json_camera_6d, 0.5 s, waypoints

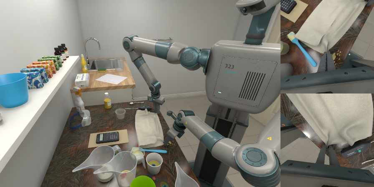R 140 152 1204, 13 79 60, -79 -28 54, 14. L 161 304 911, -28 71 65, 65 -35 67, 3. Camera 1508, 0 -89 -46
{"right": {"position": [0.140, 0.152, 1.204], "rotation": [-0.597, 0.550, -0.584, -0.791, -0.281, 0.543], "gripper": 0.014}, "left": {"position": [0.161, 0.304, 0.911], "rotation": [-0.707, -0.610, 0.357, 0.647, -0.355, 0.675], "gripper": 0.003}}

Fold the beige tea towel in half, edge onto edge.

{"right": {"position": [0.139, 0.153, 1.204], "rotation": [-0.597, 0.549, -0.585, -0.791, -0.281, 0.543], "gripper": 0.000}, "left": {"position": [0.161, 0.305, 0.912], "rotation": [-0.708, -0.609, 0.357, 0.647, -0.355, 0.675], "gripper": 0.005}}
